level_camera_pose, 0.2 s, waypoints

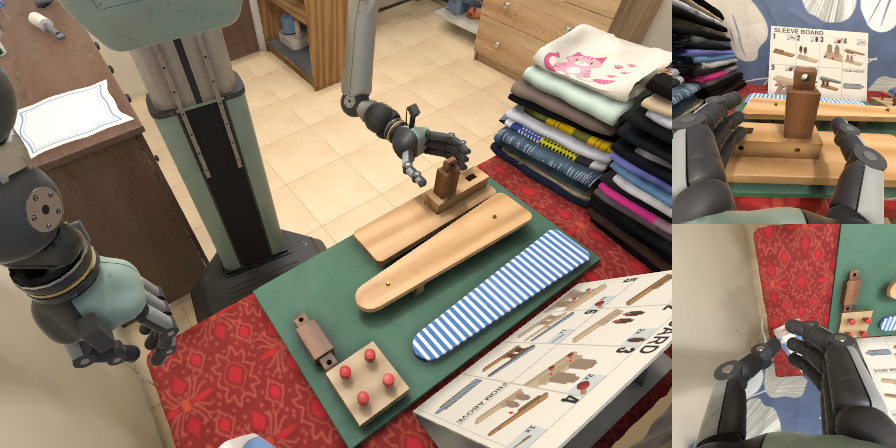R -252 436 197, 0 100 0, 84 0 55, 6, tips 0 -13 145, 23 11 146, 0 11 146, -23 11 146. L 196 627 677, 55 -1 -84, -84 2 -55, 102, tips 0 66 145, 23 -55 147, 0 -54 146, -23 -54 147. Camera 730, -5 76 64, 100 6 0
R437609299500600500584500555006t500500500i500500500m500500500r500500500 L549657419555499416416502445102t500500500i500500500m500500500r500500500

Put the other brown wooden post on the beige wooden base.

L548657420555499416416502445100t500497500i500500499
